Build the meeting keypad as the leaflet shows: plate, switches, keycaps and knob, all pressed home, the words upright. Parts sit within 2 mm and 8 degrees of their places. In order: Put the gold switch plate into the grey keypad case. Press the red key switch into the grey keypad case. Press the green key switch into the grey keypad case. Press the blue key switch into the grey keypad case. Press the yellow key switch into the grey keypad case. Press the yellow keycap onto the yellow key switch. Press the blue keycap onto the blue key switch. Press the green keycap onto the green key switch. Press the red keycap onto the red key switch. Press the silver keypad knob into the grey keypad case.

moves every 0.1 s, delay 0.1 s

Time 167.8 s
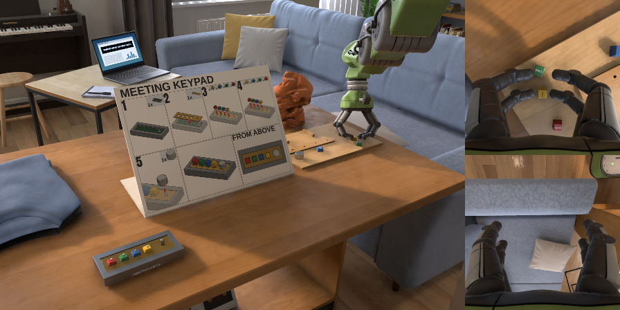C527 R734592618500600499415499447126t518426647i518574647m482574647r482426647e698540550 L596639547501594465400499496025t518521631i518480630m482480631r482520631e586555496

Lt500493500i500505500m500506499r500494499
L499498499
hold
Lt500497500i500505500m500505500r500495500
Lt500498500i500505500m500505500r500495500
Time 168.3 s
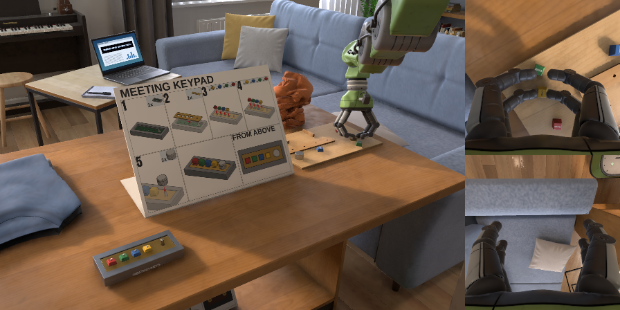C527 R734592618500600499415499447126t518426647i518574647m482574647r482426647e698540550 L596639548500594465400499496013t518514631i518485630m482486630r482514630e586555496

Lt500498500i500505500
Lt500497500i500505500m500499500r500501500
Lt500496500i500505500
Lt500496500i500505500
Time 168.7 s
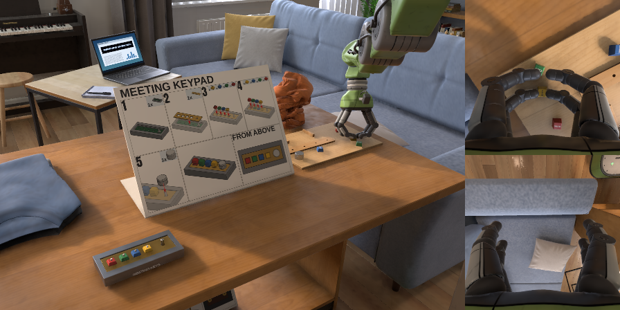C527 R734592618500600499415499447126t518426647i518574647m482574647r482426647e698540550 L596639548501594466400499496004t518510631i518491631m482486631r482514631e586555496

Lt500496500i500505500
Lt500496500
Lt500498500i500501500m500501500r500499500
Lt500499498i500503498m500504498r500496498
Lt500498497i500506496m500507497r500493497
hold
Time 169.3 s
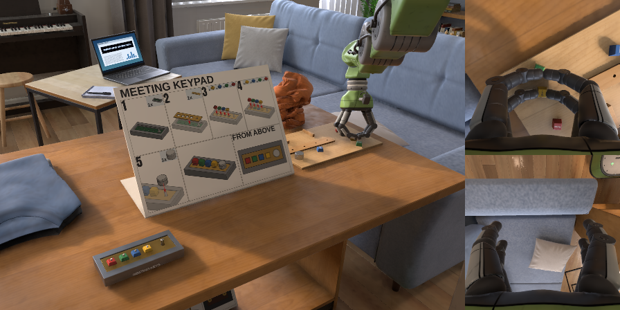C527 R734592618500600499415499447126t518426647i518574647m482574647r482426647e698540550 L596639548501594465400499496000t518507630i518495630m482487631r482513631e586555496

Lt500497498i500506497m500507497r500493497
Li500506497
Le500505499
hold
Re500498501 Le500508499
